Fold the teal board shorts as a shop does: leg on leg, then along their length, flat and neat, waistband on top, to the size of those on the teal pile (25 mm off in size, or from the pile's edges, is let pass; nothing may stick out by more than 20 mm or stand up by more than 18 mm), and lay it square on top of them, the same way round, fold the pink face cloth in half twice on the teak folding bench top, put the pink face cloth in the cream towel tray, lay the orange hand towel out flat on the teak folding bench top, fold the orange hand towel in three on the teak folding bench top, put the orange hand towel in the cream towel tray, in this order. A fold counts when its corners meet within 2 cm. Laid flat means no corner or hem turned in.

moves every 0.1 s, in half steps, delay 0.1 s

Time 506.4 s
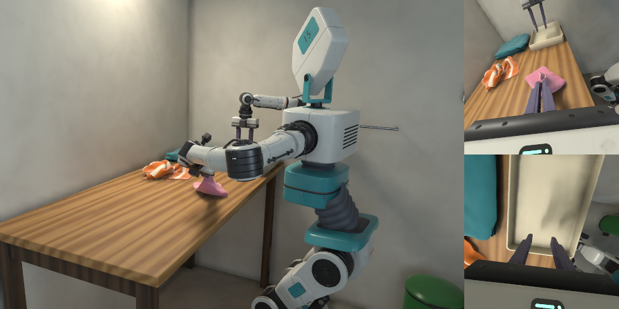C513 R515593684500600500593500463049e589533693 L475591574514552584594521472006e505546453

L512484508484516518500
L511486506485516520500
L511490506486518519500
L514490507487522516500
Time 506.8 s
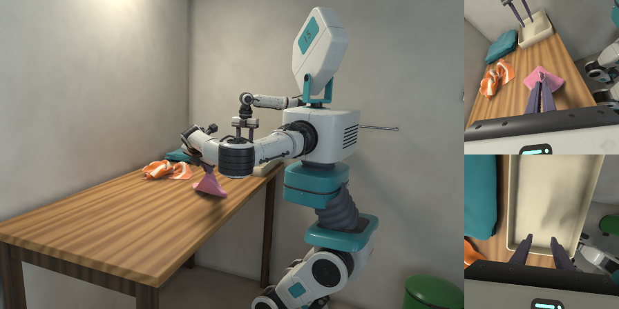C513 R515593684500600500593500463049e589533693 L477588575515563576586529459006e500546456

L515490509489524516500
L515492509492524517500
L516492506492524517500
L516490506491524515500
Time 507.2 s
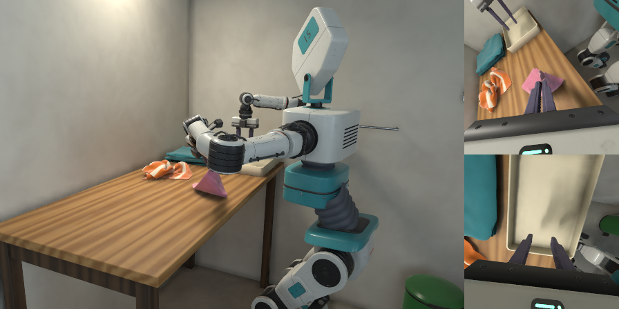C513 R515593684500600500593500463049e589533693 L480586577519571568574535442006e494545461

L517492508493524514500
L517492508494526516500
L517492508492526517500
L517494508491524515500
